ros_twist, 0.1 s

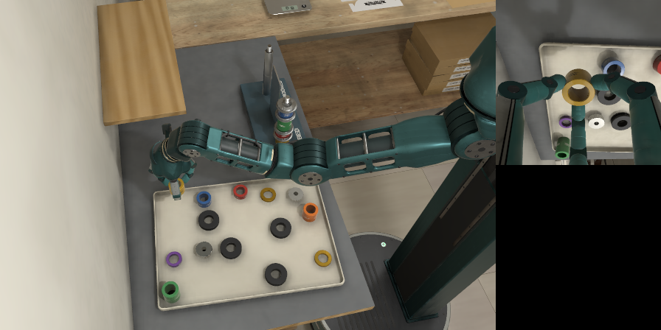R 693 -164 105, 0 -2 -100, -87 50 -1, 34, tips 0 -26 152, 23 13 152, -21 12 152. Base. Camera 645 484 1124, -12 -55 -83, -98 19 2

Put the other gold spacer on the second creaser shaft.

twist: {linear: {x: -0.194, y: -0.076, z: 0.099}, angular: {x: -0.01, y: -0.04, z: -0.61}}
gripper: {position: 0.019}
thumb: {thumb_x: 0.000, thumb_y: 0.000, thumb_z: 0.000}
index: {index_x: 0.000, index_y: 0.000, index_z: 0.000}
middle: {middle_x: 0.000, middle_y: 0.000, middle_z: 0.000}
cmd_vel: {linear: {x: 0.000, y: 0.000}, angular: {z: 0.00}}
